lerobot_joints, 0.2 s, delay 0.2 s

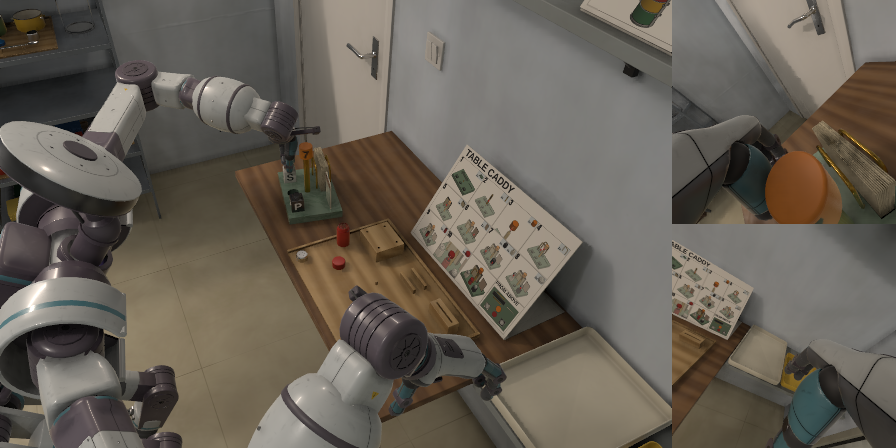R joints 112 75 -37 105 79 -95 24, 676 -497 337, 0 0 -100, 100 0 0, 119, tips 21 -14 152, 30 130 154, 6 130 155. L joints 143 74 -106 117 62 -108 120, 645 503 89, 0 0 -100, -14 -99 0, 24, tips 22 -35 153, 33 -80 155, 9 -80 155. Torso joints 283. Camera 386 -908 1122, 21 71 -67, 96 -28 0
{"right_j1.pos": 111.7, "right_j2.pos": 74.7, "right_j3.pos": -37.4, "right_j4.pos": 105.4, "right_j5.pos": 79.1, "right_j6.pos": -95.3, "right_j7.pos": 24.4, "right_grip.pos": 100, "right_thumb_x.pos": 21.4, "right_thumb_y.pos": -13.6, "right_thumb_z.pos": 151.9, "right_index_x.pos": 29.9, "right_index_y.pos": 129.6, "right_index_z.pos": 153.6, "right_middle_x.pos": 5.8, "right_middle_y.pos": 130.3, "right_middle_z.pos": 154.5, "left_j1.pos": 142.6, "left_j2.pos": 74.1, "left_j3.pos": -106.4, "left_j4.pos": 117.4, "left_j5.pos": 62.2, "left_j6.pos": -108.0, "left_j7.pos": 120.1, "left_grip.pos": 20, "left_thumb_x.pos": 21.8, "left_thumb_y.pos": -35.3, "left_thumb_z.pos": 153.3, "left_index_x.pos": 33.5, "left_index_y.pos": -80.5, "left_index_z.pos": 154.8, "left_middle_x.pos": 8.7, "left_middle_y.pos": -79.5, "left_middle_z.pos": 154.7, "t1.pos": 283.3}

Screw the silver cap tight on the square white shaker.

{"right_j1.pos": 111.8, "right_j2.pos": 74.7, "right_j3.pos": -37.4, "right_j4.pos": 105.5, "right_j5.pos": 79.1, "right_j6.pos": -95.4, "right_j7.pos": 24.4, "right_grip.pos": 100, "right_thumb_x.pos": 21.3, "right_thumb_y.pos": -13.4, "right_thumb_z.pos": 152.0, "right_index_x.pos": 30.0, "right_index_y.pos": 129.5, "right_index_z.pos": 153.6, "right_middle_x.pos": 5.7, "right_middle_y.pos": 130.2, "right_middle_z.pos": 154.5, "left_j1.pos": 142.5, "left_j2.pos": 79.3, "left_j3.pos": -105.3, "left_j4.pos": 121.1, "left_j5.pos": 57.1, "left_j6.pos": -98.3, "left_j7.pos": 103.0, "left_grip.pos": 8, "left_thumb_x.pos": 21.8, "left_thumb_y.pos": -45.2, "left_thumb_z.pos": 150.3, "left_index_x.pos": 33.5, "left_index_y.pos": -75.5, "left_index_z.pos": 152.8, "left_middle_x.pos": 8.7, "left_middle_y.pos": -74.5, "left_middle_z.pos": 152.6, "t1.pos": 283.3}
